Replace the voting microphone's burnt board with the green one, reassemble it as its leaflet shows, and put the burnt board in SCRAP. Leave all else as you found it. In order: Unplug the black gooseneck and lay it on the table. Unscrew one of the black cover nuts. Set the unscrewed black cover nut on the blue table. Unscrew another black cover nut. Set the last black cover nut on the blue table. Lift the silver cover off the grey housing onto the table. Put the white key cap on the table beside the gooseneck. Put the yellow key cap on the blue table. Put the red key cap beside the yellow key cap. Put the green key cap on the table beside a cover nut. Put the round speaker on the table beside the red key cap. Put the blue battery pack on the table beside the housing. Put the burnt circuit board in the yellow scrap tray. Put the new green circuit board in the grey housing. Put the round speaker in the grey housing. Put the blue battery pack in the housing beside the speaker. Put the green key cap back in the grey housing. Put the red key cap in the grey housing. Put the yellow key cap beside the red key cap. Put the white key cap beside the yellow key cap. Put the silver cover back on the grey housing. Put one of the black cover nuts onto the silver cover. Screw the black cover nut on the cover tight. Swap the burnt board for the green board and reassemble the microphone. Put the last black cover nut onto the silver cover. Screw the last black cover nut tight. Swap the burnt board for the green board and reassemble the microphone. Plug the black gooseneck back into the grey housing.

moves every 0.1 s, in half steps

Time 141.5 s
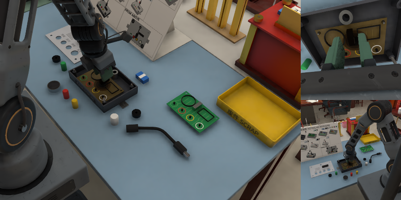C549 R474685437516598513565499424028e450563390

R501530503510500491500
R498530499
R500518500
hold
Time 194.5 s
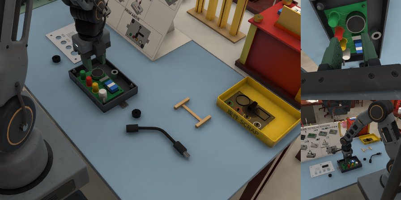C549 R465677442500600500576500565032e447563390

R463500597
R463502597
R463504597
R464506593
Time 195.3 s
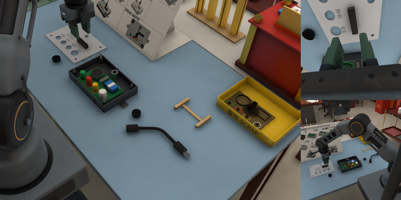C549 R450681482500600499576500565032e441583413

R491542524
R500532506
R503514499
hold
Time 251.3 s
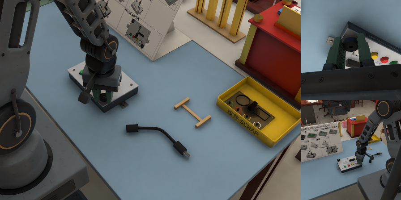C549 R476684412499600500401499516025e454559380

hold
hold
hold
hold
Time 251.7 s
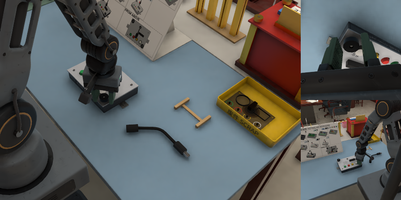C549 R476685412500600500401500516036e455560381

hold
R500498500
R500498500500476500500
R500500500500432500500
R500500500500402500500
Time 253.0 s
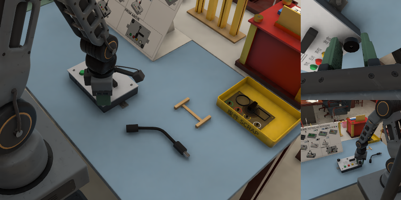C549 R476685412500600500517500401036e454559381

R500500500500390500500
R500500500500392500500
R500500500500392500500
R500500500500392500500
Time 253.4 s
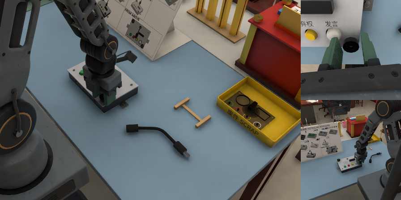C549 R476685412500600500584500446036e454559381

R500500500500390500500
R500500500500392500500
R500500500500392500500
R500500500500392500500
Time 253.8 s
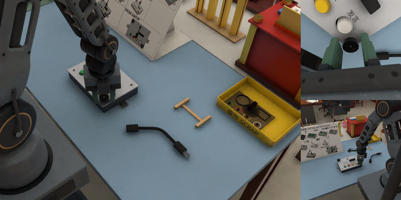C549 R476685412500600500599500516036e454559381

R500500500500390500500
R501500498501390498500
R501500498501392498500
R500500500500392500500
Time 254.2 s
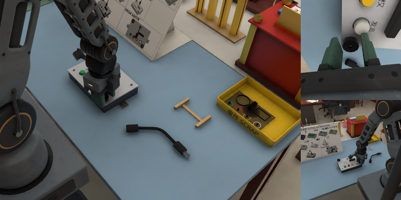C549 R476685412500600500546500589036e454559380

R501500503500392500500
R500500500500392500500
R501500498500392500500
R500500500500416500500
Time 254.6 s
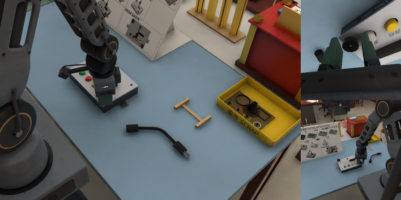C549 R476685412500600500465500594036e454560381

R500500500501460498500
R500500500501490498500
hold
R500500500500500500464
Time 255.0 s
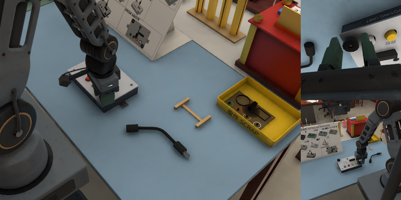C549 R476685412500600500449500586036e454559381

R500500500
hold
hold
hold
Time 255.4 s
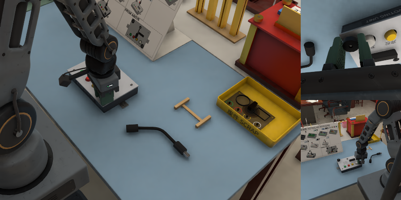C549 R476685412500600500449500586026e454559381

hold
R500500500500526500500
R500500500499570502500
R500500500499600502500
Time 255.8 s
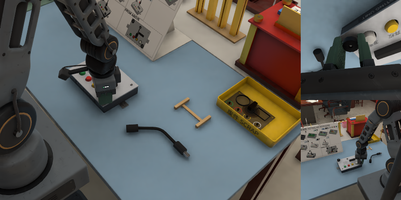C549 R476685412500600500481500598026e454560381

R500500500500608500500
R500500500500608500500
R499500502500608500500
R499500502500610500500
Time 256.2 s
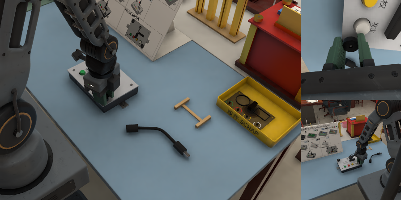C549 R476685412500600500551500586026e454559381

R501500503500610500500
R501500503500608500500
R501500503500608500500
R501500503502608501500
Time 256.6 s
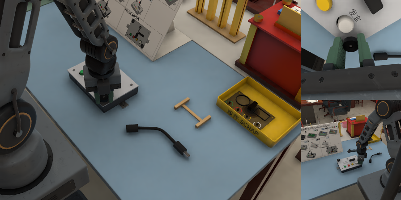C549 R476685412500600499598500520025e454560381

R501498503502608501500
R501498503500610500500
R501498503500610500500
R501498503502608501500
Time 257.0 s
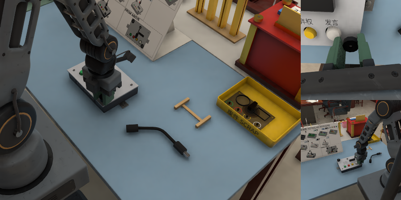C549 R476685412500600500574500433025e454560381

R503498503500608500500
R503498503500610500500
R504498501503610499500
R504498501501610498500
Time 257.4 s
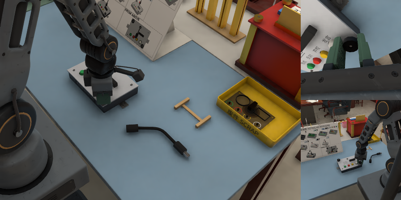C549 R475685412500600500500500400025e454560381

R504498501500610500500
R504498501500608500500
R502498501500608500500
R502498501500610500500
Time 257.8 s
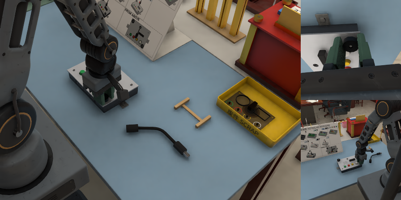C549 R476685412500600500426499433025e454560381

R502498501500608500500
R502498501500608500500
R502498501500608500500
R502498501500584500500
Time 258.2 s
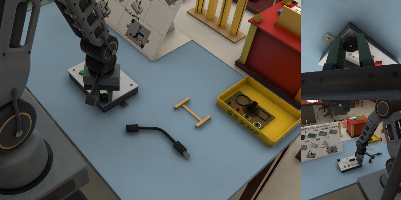C549 R476685412500600500400500506025e454560381

R502498501500540500500
R502498501500510500500
hold
hold
R502498501501500498515
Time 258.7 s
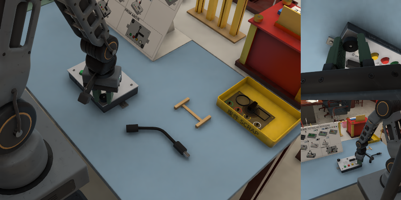C549 R476685412499600500401499517025e454560381

R502498501501500498511
R502498501500498500500
hold
hold
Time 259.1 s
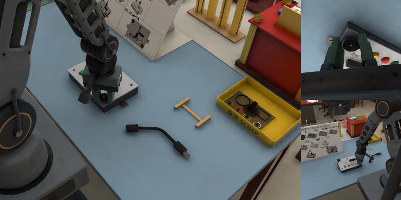C549 R476685412500600500401500517030e454560381

hold
R499500497500474500500
R501500498500430500500
R500500500500402500500
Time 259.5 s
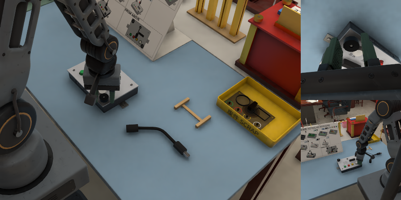C549 R476685412500600500400500491036e454559381

R500500500500394500500
R500500500500392500500
R500500500500392500500
R500500500500390500500
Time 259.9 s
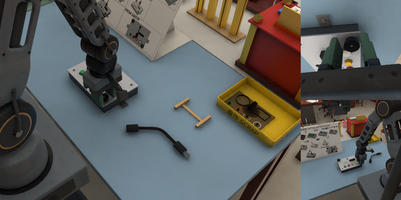C549 R476685412500600500431500428036e454560381

R500500500500390500500
R500500500500392500500
R500500500500392500500
R500500500500392500500
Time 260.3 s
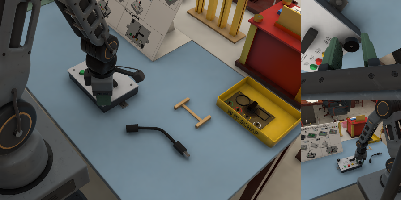C549 R476685412500600500517500401036e454560381

R500500500500392500500
R500500500500392500500
R500500500500390500500
R500500500501390498500
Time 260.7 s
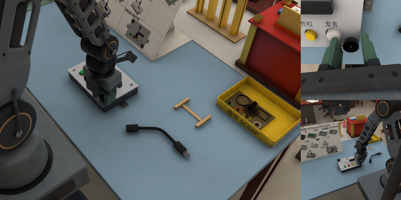C549 R476685412500600500584500446036e454560381

R500500500501392498500
R500500500500392500500
R500500500500392500500
R500500500500392500500
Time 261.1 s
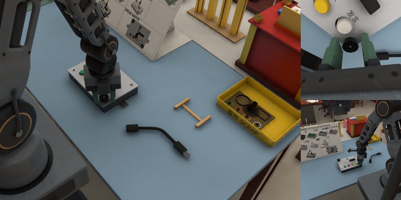C549 R476685412500600500597500526036e454560381

R500498500500390500500
R500498500500390500500
R501500498500392500500
R501500498501392498500
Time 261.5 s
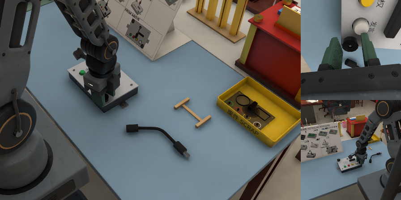C549 R476685412499600500546500589036e454559381

R500500500501390498500
R500500500500390500500
R500500500500392500500
R500500500500418500500
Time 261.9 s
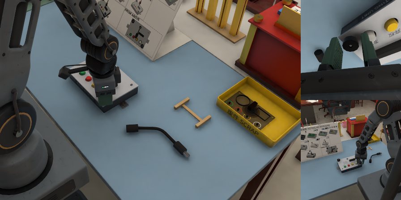C549 R476685412500600500465500594036e454559380

R500500500500460500500
hold
hold
R500500500500500500464
hold
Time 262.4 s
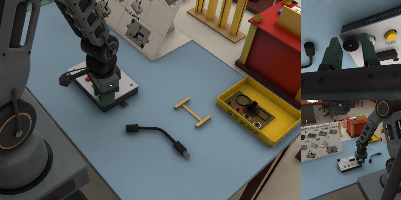C549 R476685412500600500449500586036e454560381

hold
hold
hold
hold
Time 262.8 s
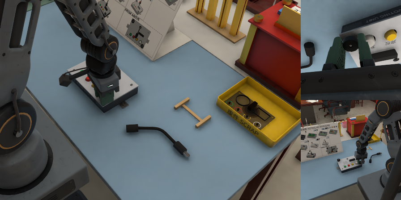C549 R476685412500600500449500586026e454560381

R500500500500526500500
R500500500500570500500
R500500500500598500500
R500500500500608500500
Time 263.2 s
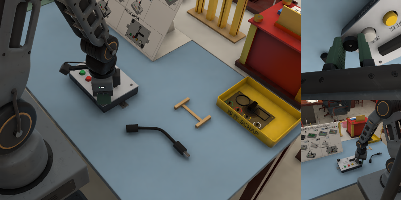C549 R476685412500600500501500600026e454559381

R500500500500608500500
R499500502500608500500
R499500502500610500500
R499500502500610500500
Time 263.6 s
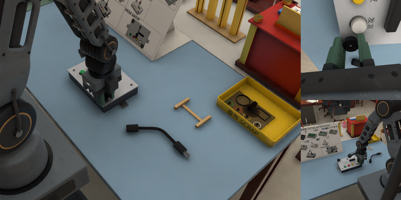C549 R476685412500600500575500566025e454559381

R501500503500608500500
R501498503502608501500
R501498503502610501500
R501498503500610500500
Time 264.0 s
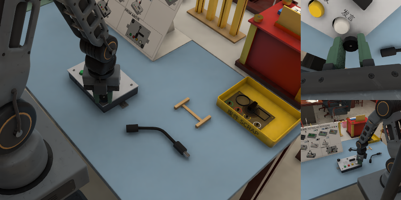C549 R476685412500600500599500489025e454559381

R501498503500608500500
R501498503502608501500
R501498503502608501500
R503498503502610501500
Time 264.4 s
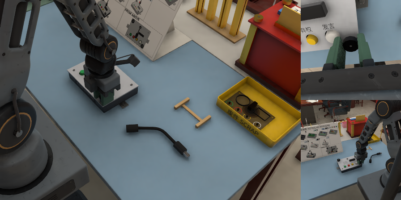C549 R475685412500600499559500419025e454560381

R503498503502610501500
R504498501500610500500
R504498501500610500500
R504498501501608498500
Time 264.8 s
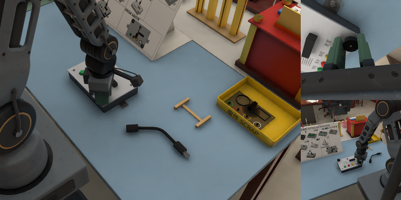C549 R475685412499600500480499402025e454560381

R504498501501608498500
R502498501500610500500
R502498501500610500500
R502498501501608498500
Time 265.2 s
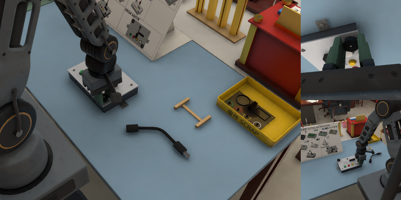C549 R476685412500600500414499449025e454560381

R502498501501610498500
R502498501500610500500
R502498501500584500500
R502498501501540498500
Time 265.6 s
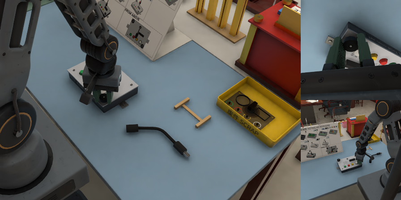C549 R476685412500600500401500515025e454560381

hold
hold
hold
R502498501500498500514
R502498501500498500511
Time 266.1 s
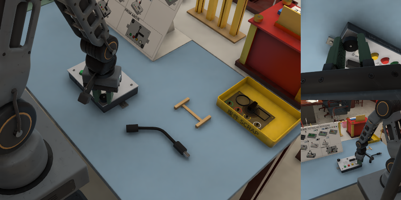C549 R476685412500600500401500516025e454560381

hold
hold
R499500497500500500500
hold
